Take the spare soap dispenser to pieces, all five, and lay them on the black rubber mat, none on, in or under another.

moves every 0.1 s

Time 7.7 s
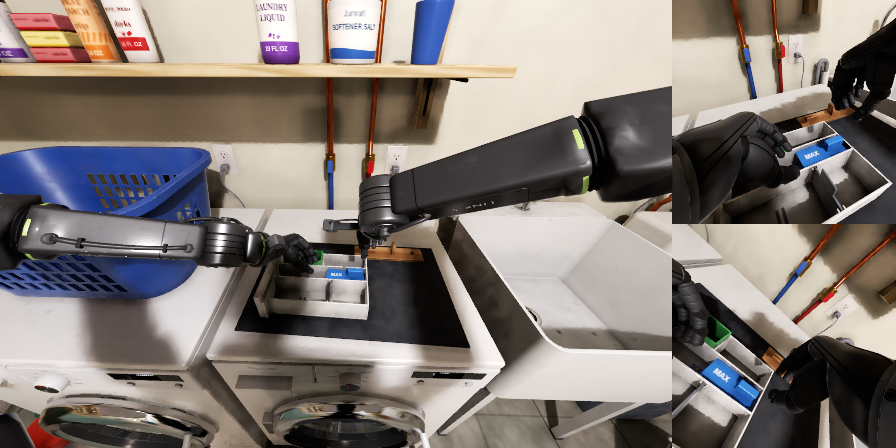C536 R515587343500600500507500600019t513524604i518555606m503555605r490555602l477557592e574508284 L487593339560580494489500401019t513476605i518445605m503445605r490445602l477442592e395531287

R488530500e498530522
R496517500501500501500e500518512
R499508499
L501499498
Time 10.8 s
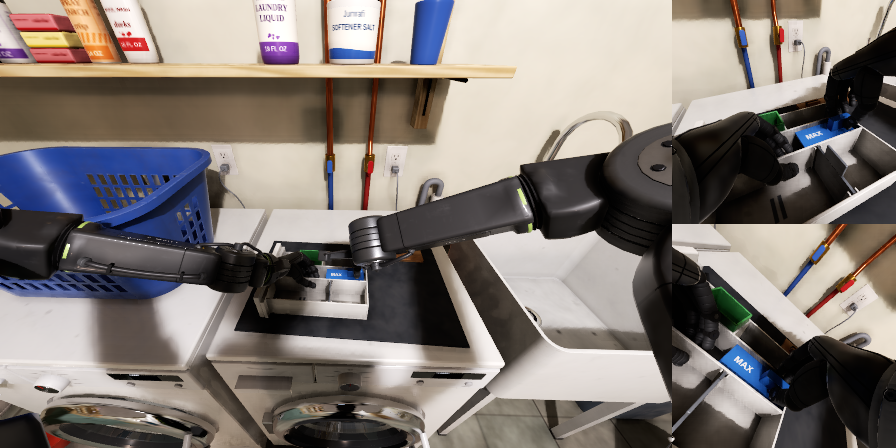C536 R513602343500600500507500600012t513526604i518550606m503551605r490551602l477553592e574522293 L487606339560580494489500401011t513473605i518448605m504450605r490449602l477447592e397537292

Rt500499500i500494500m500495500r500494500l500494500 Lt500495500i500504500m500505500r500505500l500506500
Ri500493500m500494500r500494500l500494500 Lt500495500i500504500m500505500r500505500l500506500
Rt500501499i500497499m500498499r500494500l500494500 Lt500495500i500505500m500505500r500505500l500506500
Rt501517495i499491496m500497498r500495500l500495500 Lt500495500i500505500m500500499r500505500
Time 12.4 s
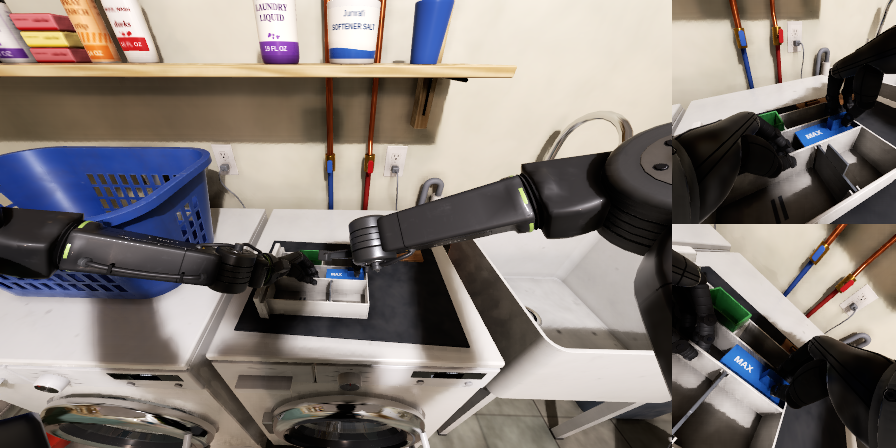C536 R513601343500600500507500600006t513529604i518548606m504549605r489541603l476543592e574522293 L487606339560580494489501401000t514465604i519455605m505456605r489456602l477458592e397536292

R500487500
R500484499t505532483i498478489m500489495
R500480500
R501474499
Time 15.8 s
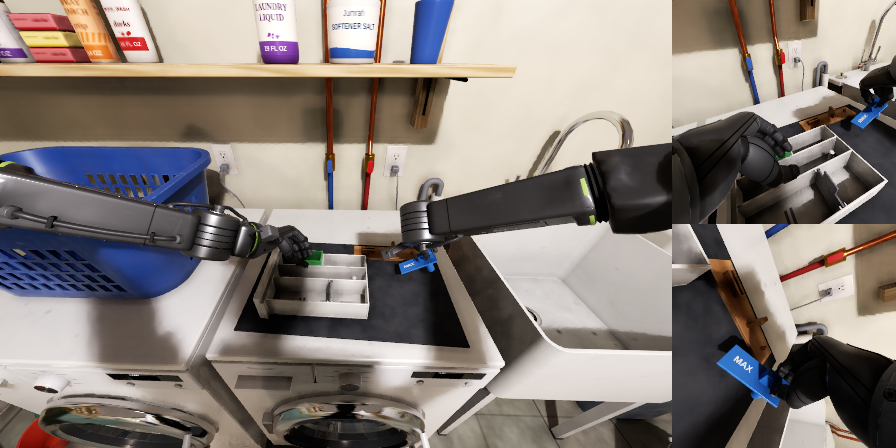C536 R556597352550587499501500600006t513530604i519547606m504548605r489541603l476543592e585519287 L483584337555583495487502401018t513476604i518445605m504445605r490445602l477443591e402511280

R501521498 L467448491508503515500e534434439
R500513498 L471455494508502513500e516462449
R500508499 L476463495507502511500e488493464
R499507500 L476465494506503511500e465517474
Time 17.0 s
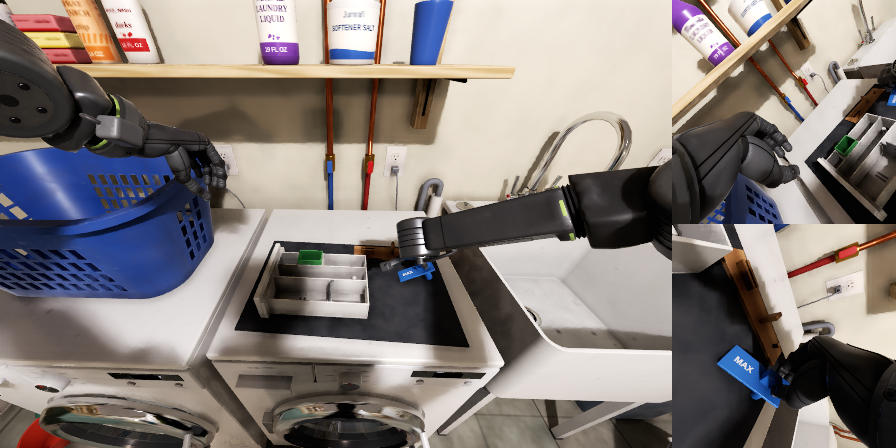C536 R557604352550587500501500600006t513529604i519547606m504548605r489541603l476543592e585524290 L451539330511598517470519407018t513476605i518445605m504445605r490445602l477443591e389509245

L490485497
hold
Rt507531484m500488494
hold
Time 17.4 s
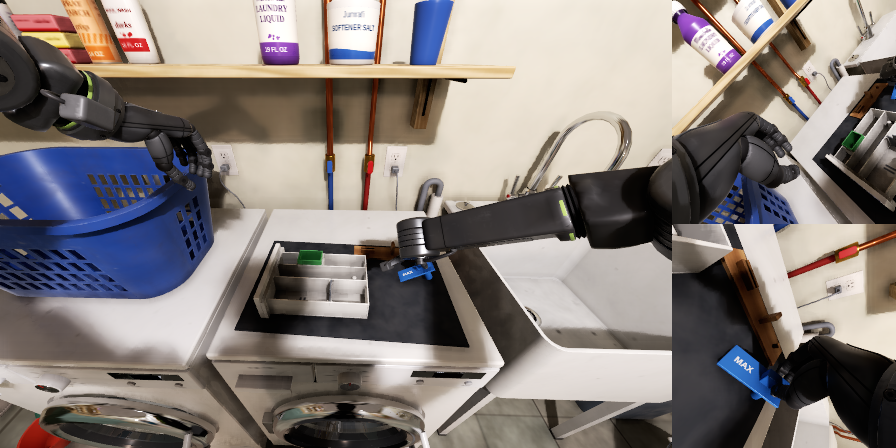C536 R557604352550587500501500600006t513529604i519547606m503548605r489541603l476543592e585524290 L448535330507598518468520407018t513476605i518445605m504445605r490445602l477443591e388509244

hold
hold
Rt506528487i498479490m502490495
R500501499t503514496i499490496m501495498
R500500499t500499500i501500500m499500500
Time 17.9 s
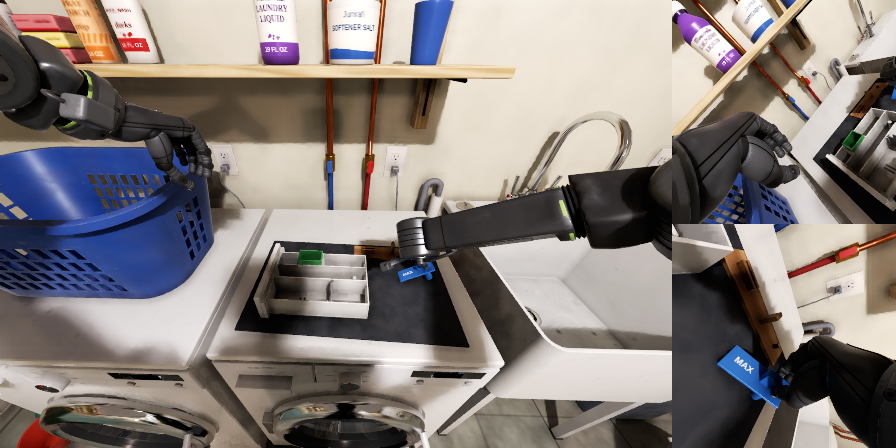C536 R557604352550587500501500600007t512528604i518547606m503548605r489541603l476543592e585524290 L448535330507598518468519407018t513476605i518445605m504445605r490445602l477443591e389509244

Ri501501500m499501500r500501500l500501500 L500499499
R500499499t500499499i500502500m499502500r500502500l500503500
R501496499t501499500i500502500m500503500r500503500
R501489499t501497500i500504500m500504500r500505500l500505500
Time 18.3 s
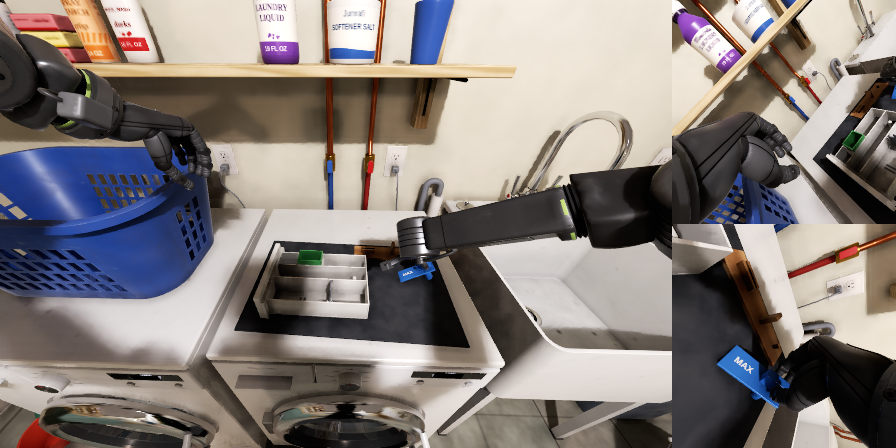C536 R557603352550587499501500600012t512526604i519550606m502551605r489543602l476546592e585524289 L448535329507598518468519407018t513476605i518445605m504445605r490445602l477443591e388509244

R501481499t501492500i500510499m500509500r500514500l500513500
R500471499t500488500i499514499m501513500r500517500l500519500
R498465498t500485500i499517499m501516500r500519500l500519500
R486466499500501503500t500485500i499516500m501515500r500519500l500517500
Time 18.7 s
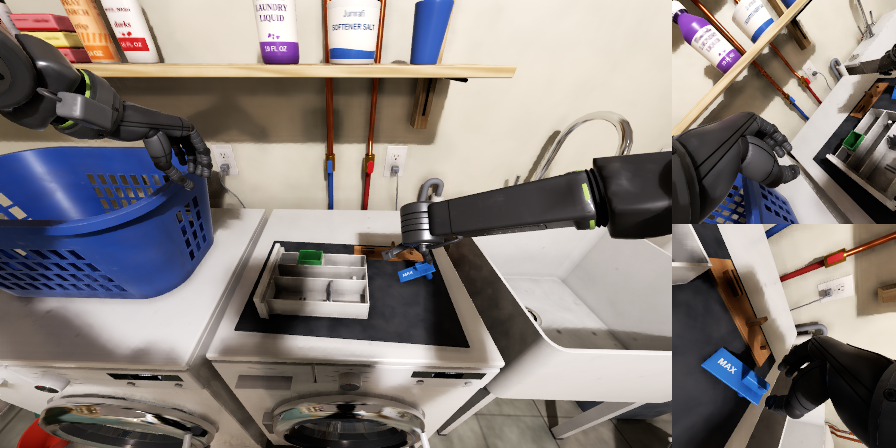C536 R556595352550587499501500600040t513513604i518566605m503566606r489562603l476565592e586520287 L448535329507598518468519407018t513476605i518445605m504445605r490445602l477443591e388509244

R472473500500501506500r500514500l501511500
R455483501500501510500m500506500r500509500
R444491502501501512500l501503499
R437497502501501513500
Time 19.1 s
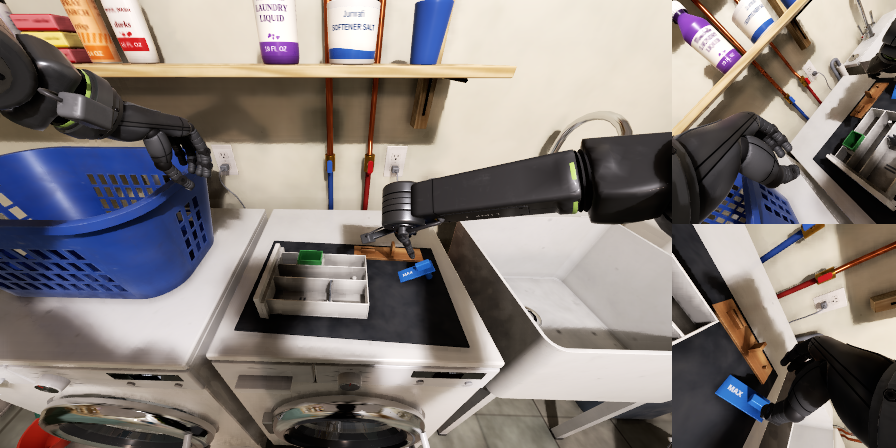C536 R541589353540592499503500600056t513505604i518573605m503574606r489574603l477574592e581518288 L448535329507598518468519407018t513476605i518445605m504445605r490445602l477443591e388509244

R434499502501501514500e466505516
R433500502501501514500
R434500502501501515500
R434500502501501515500
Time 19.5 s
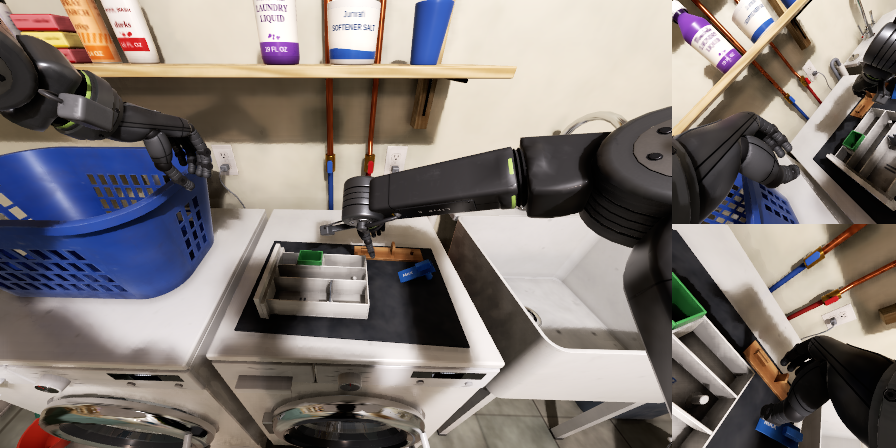C536 R519589354526597499504500600056t513505604i518574605m503574606r489574603l477573592e570520293 L448535329507598518468519407018t513476605i518445605m504445605r490445602l477443591e389509244

R434500502501500515500
R434500502501500515500
R435500502501500514500
R438501501501501514500e466521510
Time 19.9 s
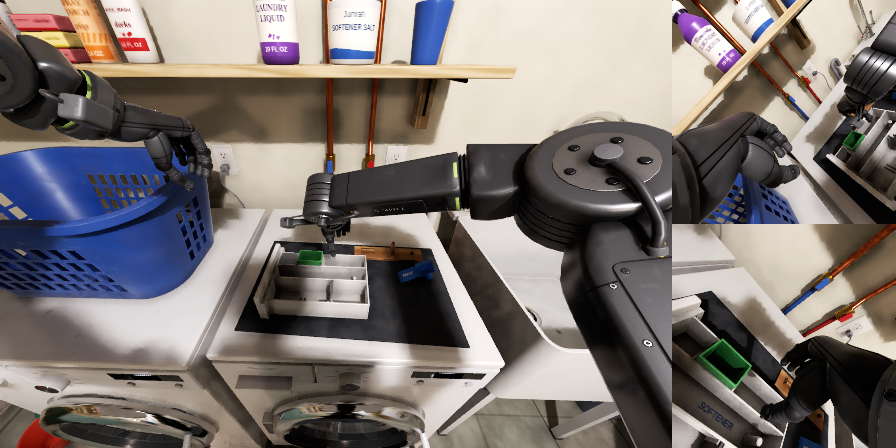C536 R497590355510599499505500600056t513505604i518574605m503574606r489574603l477573592e558524297 L448535329507598518468519407018t513476605i518445605m504445605r490445602l477443591e389509244

R444503501501501513500e472528511
R461508500e483532511
R479512500e493531510
R493511500501500503500
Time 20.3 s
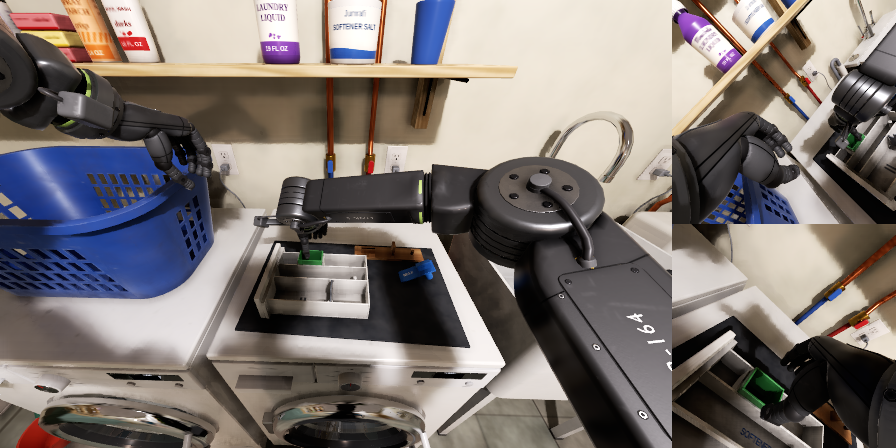C536 R484592355501600500505500600056t513505604i518574605m503574606r489574603l477573592e551533300 L448535329507598518468519407018t513476605i518445605m504445605r490445602l477443591e389509243

hold
hold
hold
hold
hold
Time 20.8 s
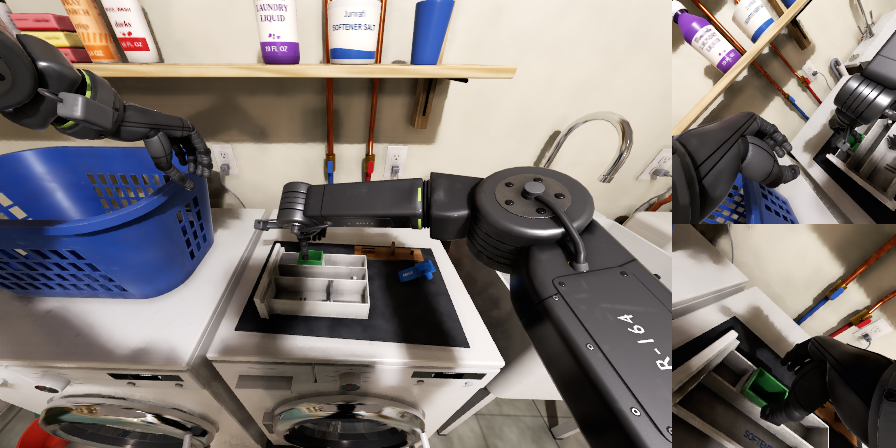C536 R484593355500600500505500600056t513505604i518574605m503574606r489574603l477573592e552536301 L448535329507598518468519407018t513476605i518445605m504445605r490445602l477443591e389509244

R501505499
R501510498e500512503
R501515498e500516504
R501516498e501521505
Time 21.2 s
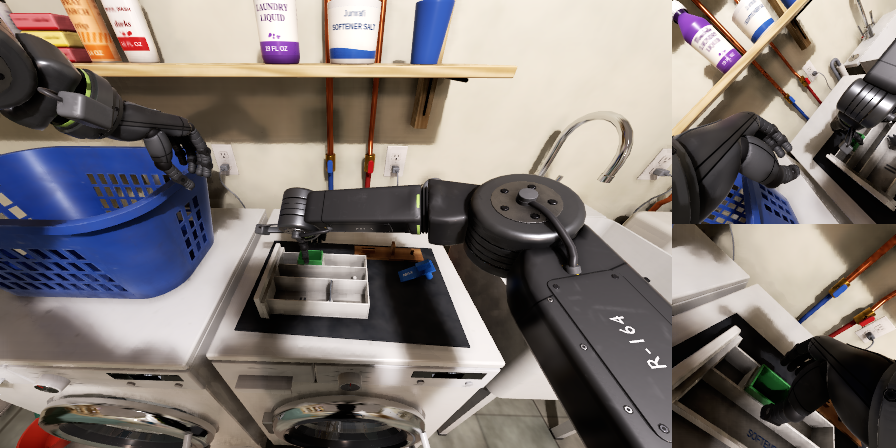C536 R484597355500600500505500600056t513505604i518574605m503574606r489574603l477573592e552538302 L448535329507598518468519407018t513476605i518445605m504445605r490445602l477443591e389509244

R501515499e501519504
R501514499e501516503
R501509499e500511502
Re500506501
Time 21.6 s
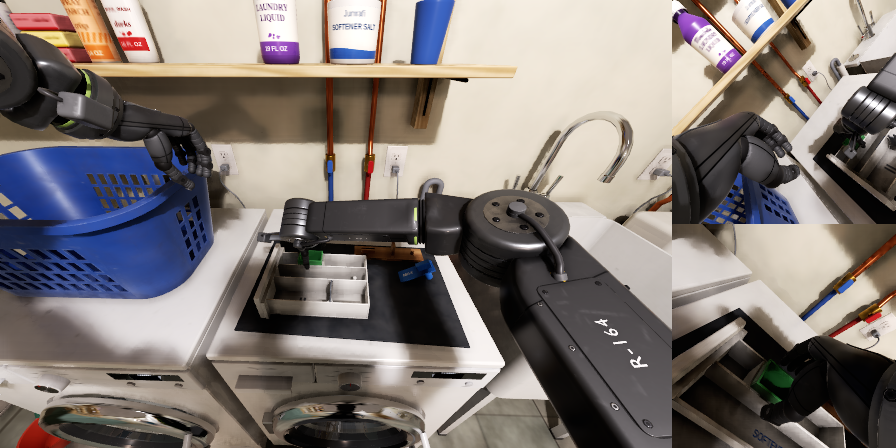C536 R484601355500600500505500600056t513505604i518574605m503574606r489574603l477573592e552543303 L448535329507598518468519407018t513476605i518445605m504445605r490445602l477443591e389509243

hold
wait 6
Rt500507500i500495500m500494500r500495500l499497500
Rt500513500i500490500m500489500r500490500l499491500
Rt500513500i500489500m500488500r500489499
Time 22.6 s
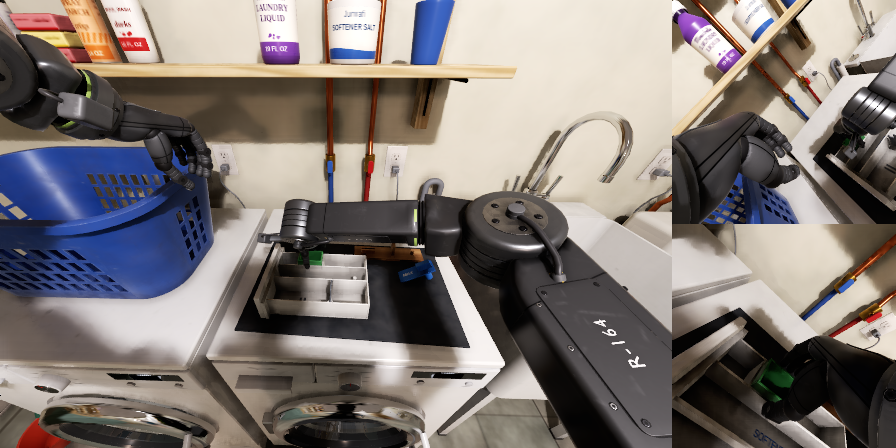C536 R484601355500600500505500600047t513510604i518569606m503569606r489570603l477569593e553544303 L448535329507598518468519407018t513476605i518445605m504445605r490445602l477443591e389509243

Rt500503500i500495500m500495500r500494499l500496498
Rt500504499m500499499r500495500l500498499
Rt501511498i500497499m500499499r500497500
Rt501518496i500493498m501497498
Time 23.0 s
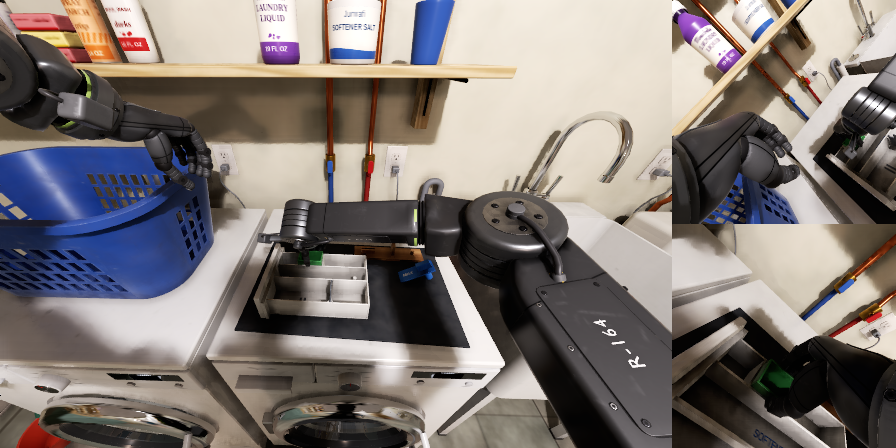C536 R484601355500600500505500600036t513515604i518564605m503564605r489563602l477563592e553544303 L448535329507598518468519407018t513476605i518445605m504445605r490445602l477443591e389509243

Rt501517497r500497499
R501496499t501518497i500491499m500494499l500497500
R501491499e501501500
R501484499t501517496e501499500
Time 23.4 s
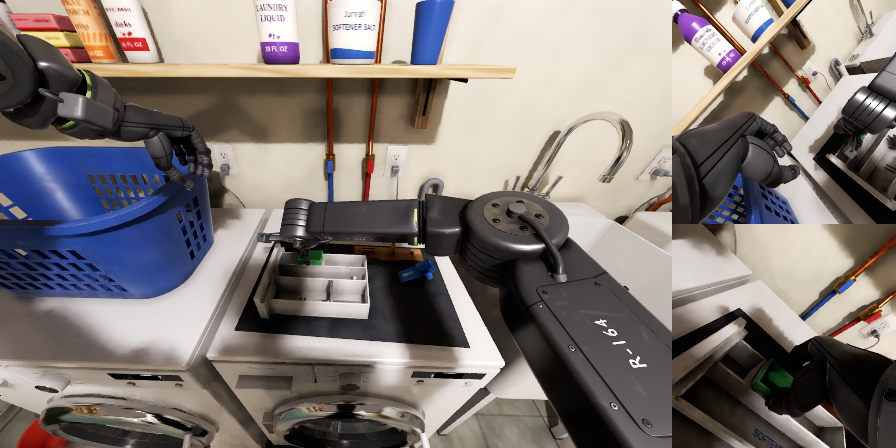C536 R484600355500600500505500600034t513516604i518563605m503563605r489563602l477561592e553544303 L448535329507598518468519407018t513476605i518445605m504445605r490445602l477443591e389509244

R501478499e502496499
R501473499
R501469499
R501469499
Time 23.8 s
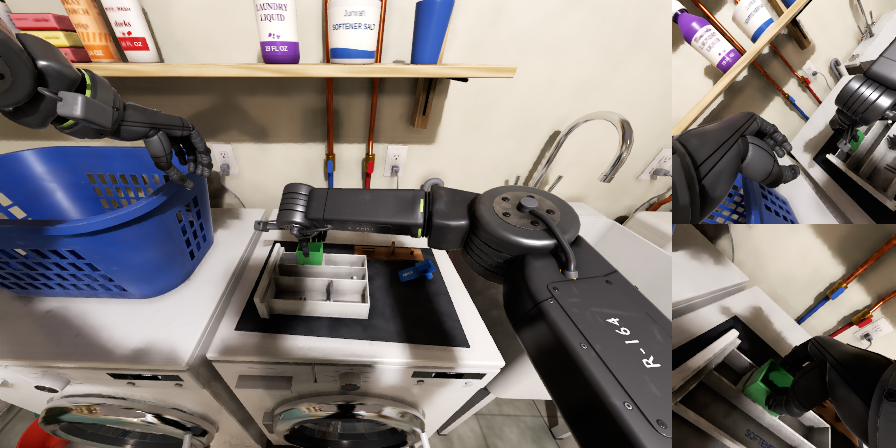C536 R484593355500600500505500600034t513516604i518563605m503563605r489563602l477560592e553541302 L448535329507598518468519407018t513476605i518445605m504445605r490445602l477443591e389509243

R501471499
R501479498
hold
hold
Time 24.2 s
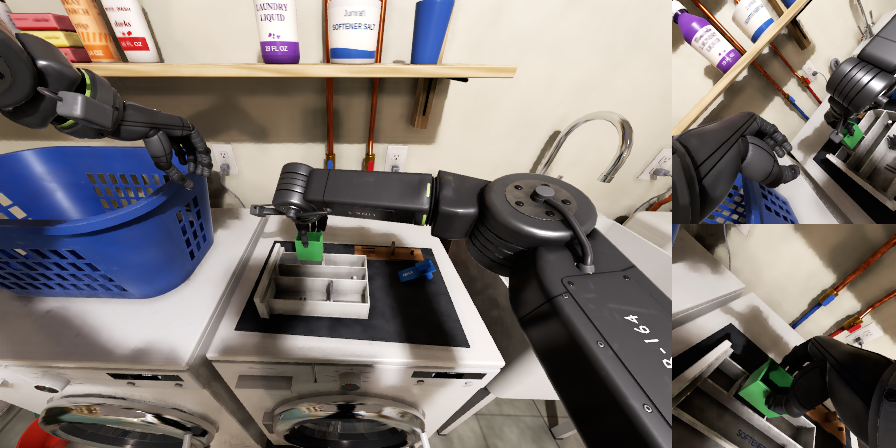C536 R484585355500600500505500600034t514517604i518563605m503563605r489563602l477560592e553537301 L448535329507598518468519407018t513476605i518445605m504445605r490445602l477443591e389509244

R501498499
hold
hold
R505498505
R510498513
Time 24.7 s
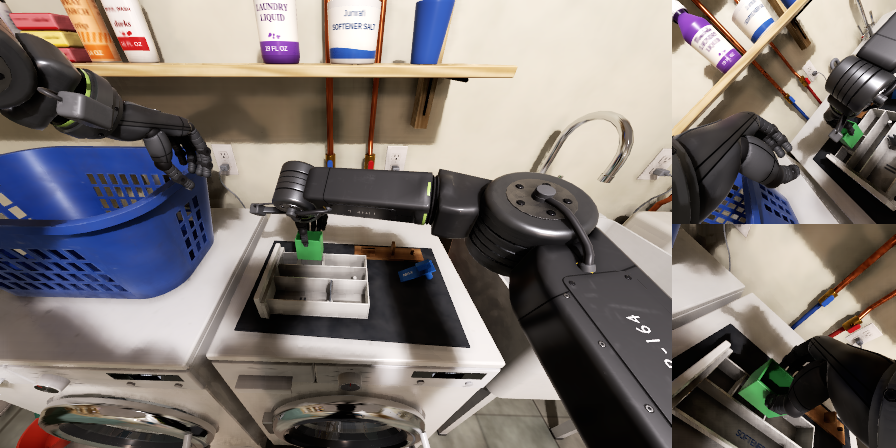C536 R484585355500600500505500600034t514517604i518563605m503563605r489563602l477560592e554537301 L448535329507598518468519407018t513476605i518445605m504445605r490445602l477443591e389509243

R518498527
R525499538500501500500
R528505542
R527513540t499517496r501497500
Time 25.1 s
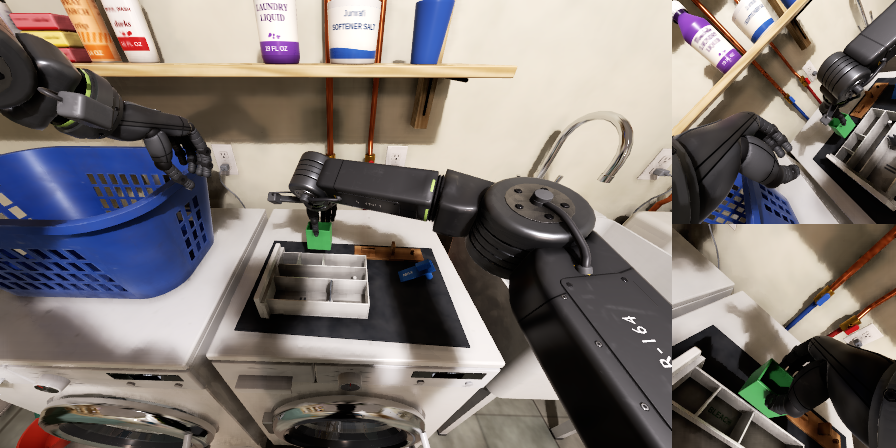C536 R490585366500600500506500600034t514517604i518563605m503563605r489563602l477560592e554539302 L448535329507598518468519407018t513476605i518445605m504445605r490445602l477443591e389509243

R519526527501501500500
R511536514e500526504
R504538504e500529504
R502533500e501527503
